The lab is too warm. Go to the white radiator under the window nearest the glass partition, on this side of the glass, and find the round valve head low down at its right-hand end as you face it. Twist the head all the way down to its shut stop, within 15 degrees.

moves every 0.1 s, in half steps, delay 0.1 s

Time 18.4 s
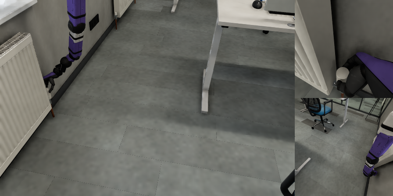C540 R335764582492581442401500513033t516525621i521572623m504573623r487567620l472569608e399655600

R507502498501526498500t503528489i499476494m500485496
R507502496501534498500t502524491i499479495m500487497
R509502496500540500500t501519494i499483496m500490497
R511504497500544500500t500514496i499486497m501491498r500497499
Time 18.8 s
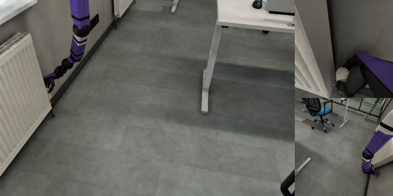C540 R334764582482581444405500531033t516524621i522571623m503572623r487564620l472565608e407656591

R509502498500536500500t500510497i499488498m501492498r500498499
R509502498500522500500t499509498i499490499m501494499
R508502500500512500500t500511497i499488498m500493498
R509502498500510500500t500514496i499487497m500492498
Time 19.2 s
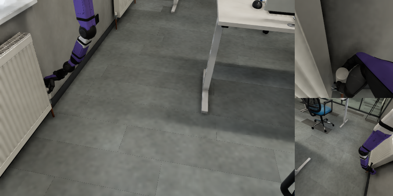C540 R334764581470581449413500550035t516522621i522571623m504572623r487562619l472565608e417656585

R509504498501508498500t500515496m500493498
R508504500501508498500i499487498
R508502500500508500500t501519495i499485498m501491498r500499500
R508502500500508500500t501523493i499483497
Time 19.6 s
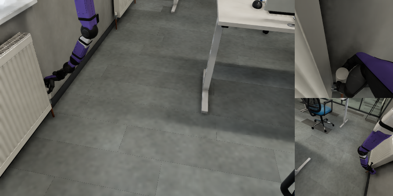C540 R334764581468581451416500555034t516522621i522571623m504572623r487562619l472565608e420656586

R508504500501508498500t501522493
R508504500501510498500t500518495i499485497
R508502500500510500500t500514496i499488497m500493498
R510504501500514500500t499512497i499489498m500494498
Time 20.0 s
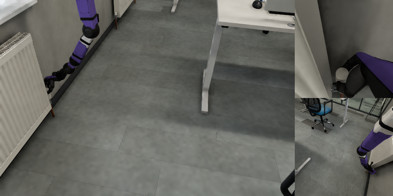C540 R334764581465581453420500560034t516522621i522571623m504571623r487561619l472565608e422656587

R510504503501518498500t499511497i499490498r500501500
R510504503501520498500t499513497
R507502504500522500500t499515496i499488498
R507502504502524501500t499517496i499487498m500493499r500499500
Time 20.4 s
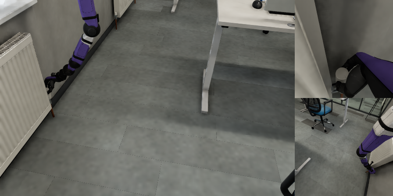C540 R334764581460581457427501569034t516522621i522571623m504571623r487562619l472565608e422655591

R507502504502528501500t499518495m500493498
R507502506502530501500
R505502506500534500500t499515496m501494498
R505500506500538500500t498514497i499489498m501495499r500501500
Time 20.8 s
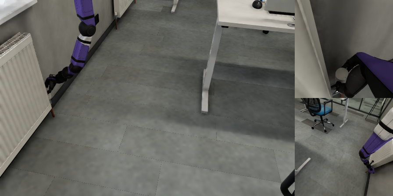C540 R335764581453581464439500579034t516521621i522570623m504570623r487561619l472565608e415656593

R505500506502538501500t498514497i499490498
R503500505502534501500t498514497i499492498m500497499
R503500505502526501500
R503500505500520500500t499514497
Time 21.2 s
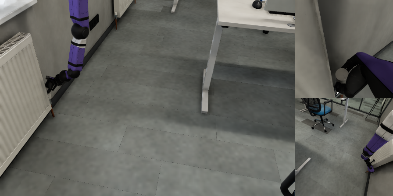C540 R335764581445581477463501593035t516520622i522569623m504570623r487562619l472565608e407656584

R502500507502514499500t500519495i499491498m500496499r500499500
Rt502522494i499489498m500494499
R502500507502502501500t503524493i499488497
R501500504500498500500m501493498
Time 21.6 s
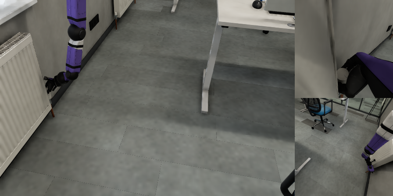C540 R335764580444581482470501595034t514521621i522569623m504570623r487561619l472565608e403655578

hold
R500500506500500500500
Rt503522494i498487498m500493498
hold
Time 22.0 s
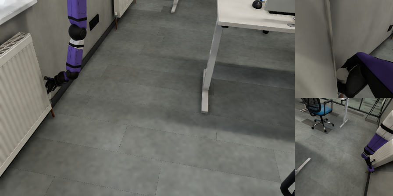C540 R335764580445581481469501595034t514521621i522569623m504570623r487561619l472565608e404656579

R499500502500500500500
hold
hold
Rt504521494
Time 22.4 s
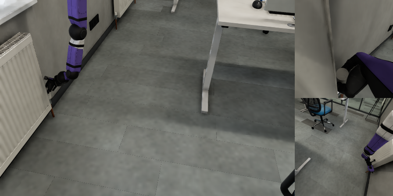C540 R335764580445581481468501595034t514521621i521570623m504570623r487561619l472565608e404656580

R501500504t502513497i499492499m500496499
R501500504500502500500t500502500i500499500m500499500
R500500506t500499500i500501500m500501500r500501500l500501500
R500500506t500498500i500503500m500503500r500503500l500503500
R500498506t500498500i500504500m500504500r500505500l500505500
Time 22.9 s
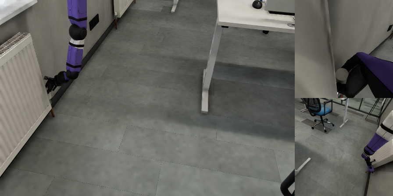C540 R335764581445581481469501595036t514519622i522570624m504571623r487561619l472565608e404656580

R501496504t500496500i500508500m500507500r500510500l500509500
R505488506501496502500t500494500i500509500m500508500r500512501l500514499
R514474508501490502500r500512501l500512498
R524458511499484502500t500499500r500510500
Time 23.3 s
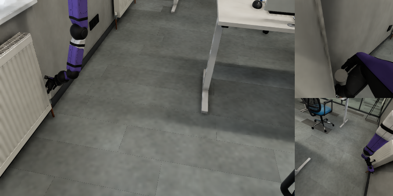C540 R335763581444581481469501595049t515514622i522578624m504578623r487570619l472575608e406656583

R529440517499480502500t500503500i499500499r500507500
R528428518499478502500t500502500i499503499m500504499r500508500l500504499
R526418520499478502500t500489500i500512498m500512499r500514500l501508497
R526410526499478502500t500484500i500516498m500516500r500514500l500513495
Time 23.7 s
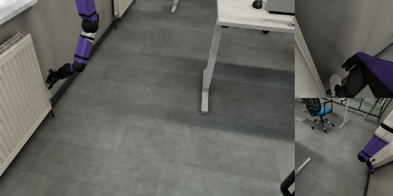C540 R340754584446581475459500591053t515513622i521581623m504581623r487580619l472582606e419655604

R525416530499480502500r500511500
R521430529499484502500r500507500l499507497
R511456518499490502500
R503480505
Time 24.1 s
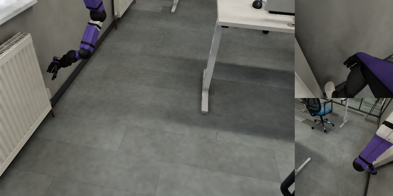C540 R346735590450580468445500584084t515498622i521597621m504597623r487596620l472595602e427647626

hold
R499500498
hold
hold
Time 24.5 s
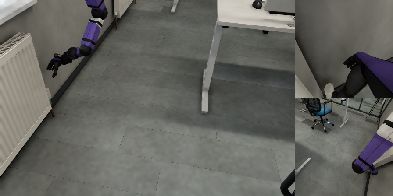C540 R346733590450580467444500583084t515498622i521597621m504597623r487598620l472597601e428645628

hold
hold
hold
hold
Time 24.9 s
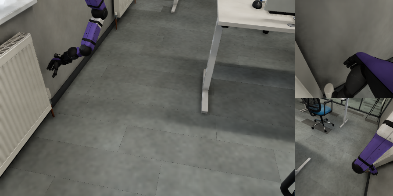C540 R346733591450580467444500583084t515498622i521597621m504597623r487598620l472597601e428645628

hold
hold
hold
hold
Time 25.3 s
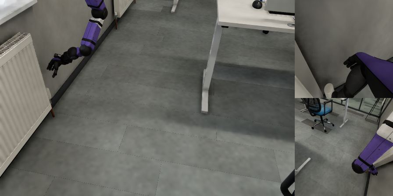C540 R346733591450580467444500583084t515498622i521597621m504597623r487598620l472597601e428645628

done
